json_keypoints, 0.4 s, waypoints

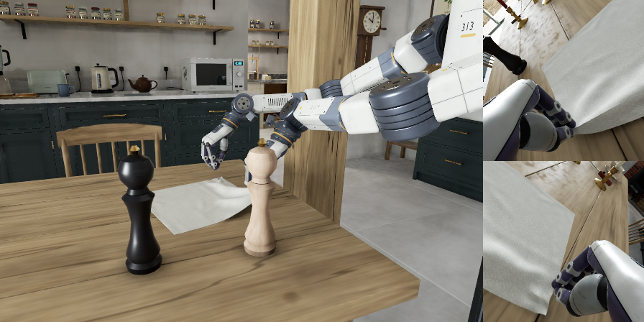R 653 -423 53, 2 1 -100, 94 34 2, 0, tips 14 43 122, 22 51 126, 4 50 125, -12 51 122, -28 53 109. L 556 -177 54, 1 0 -100, -94 -34 -1, 0, tips 14 -42 125, 22 -50 125, 5 -51 125, -13 -47 122, -28 -49 109. Base. Camera 710 629 365, -13 -95 -27, -99 13 0
{"right": {"points": [651.6, -424.3, 173.4, 644.1, -426.4, 53.2, 662.9, -419.5, 53.6], "thumb": [14.1, 43.2, 122.4], "index": [22.3, 51.3, 126.0], "middle": [3.9, 49.6, 125.0], "ring": [-12.5, 50.7, 122.0], "little": [-27.9, 53.1, 109.4]}, "left": {"points": [554.5, -177.4, 174.5, 546.4, -180.4, 54.4, 565.2, -173.6, 54.6], "thumb": [13.5, -41.5, 124.5], "index": [22.4, -49.6, 125.5], "middle": [5.1, -51.1, 125.3], "ring": [-12.5, -46.8, 122.0], "little": [-27.6, -48.7, 109.3]}, "base": [0.0, 0.0, 0.000]}

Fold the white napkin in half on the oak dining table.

{"right": {"points": [652.0, -418.5, 167.2, 630.5, -426.7, 46.8, 677.0, -407.4, 47.7], "thumb": [14.0, 22.6, 123.3], "index": [22.3, 70.5, 125.6], "middle": [3.9, 66.0, 124.5], "ring": [-12.5, 65.1, 120.9], "little": [-28.1, 68.6, 109.4]}, "left": {"points": [555.5, -177.2, 173.8, 546.4, -180.7, 53.8, 565.4, -173.7, 53.8], "thumb": [19.5, -73.0, 108.4], "index": [18.5, -31.1, 116.6], "middle": [5.1, -41.9, 120.4], "ring": [-12.5, -47.6, 121.9], "little": [-27.9, -49.3, 109.3]}, "base": [-0.2, 0.4, 0.001]}
